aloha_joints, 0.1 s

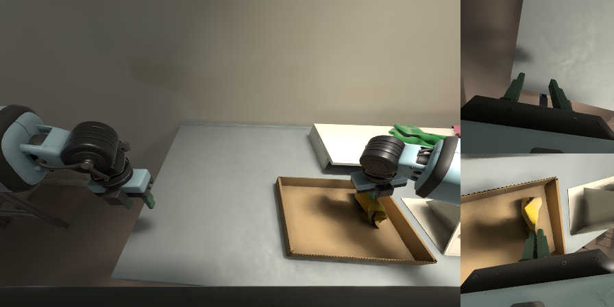R joints 107 67 -103 110 63 -95 50, 433 -459 107, -1 -47 -88, -6 -88 47, 4. L joints 132 56 -118 130 -88 75 -109, 374 242 166, 0 0 -100, 0 -100 0, 50. Torso joints 455. Base. Head 0 46. Camera 165 0 572, 70 0 -72, 0 -100 0
[2.299, 0.969, -2.064, 2.262, -1.529, 1.301, -1.909, 0.45, 1.865, 1.172, -1.804, 1.927, 1.106, -1.659, 0.869, 0.03, 0.455, 0.000, 0.000, 0.000, -0.001, 0.798]

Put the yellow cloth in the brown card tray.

[2.298, 0.970, -2.064, 2.262, -1.529, 1.301, -1.910, 0.45, 1.877, 1.149, -1.786, 1.947, 1.128, -1.700, 0.896, 0.00, 0.455, 0.000, 0.000, 0.000, -0.001, 0.798]
